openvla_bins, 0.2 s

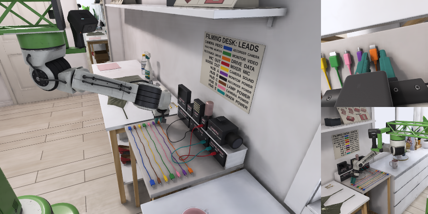R -12 87 1229, -14 61 78, 94 -17 30, 24. Base. Camera 1492, -1 -88 -48

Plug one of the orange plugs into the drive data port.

128 131 130 128 128 128 65 128 128 128
